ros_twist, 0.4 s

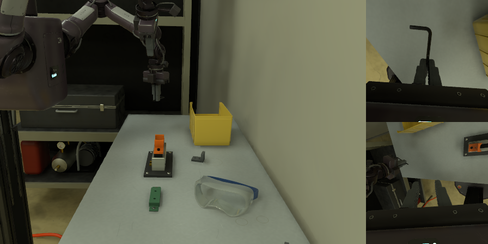R 433 65 381, 4 50 -87, -7 -86 -50, 30. L 436 365 142, 2 1 -100, 85 -52 1, 4. Base. Camera 505 -1014 460, 4 95 -30, 100 -3 2

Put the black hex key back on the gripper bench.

right_twist: {linear: {x: 0.000, y: 0.000, z: 0.000}, angular: {x: 0.00, y: 0.00, z: 0.00}}
right_gripper: {position: 0.030}
left_twist: {linear: {x: 0.000, y: 0.033, z: -0.048}, angular: {x: -0.05, y: 0.05, z: 0.67}}
left_gripper: {position: 0.000}
cmd_vel: {linear: {x: 0.000, y: 0.000}, angular: {z: 0.000}}
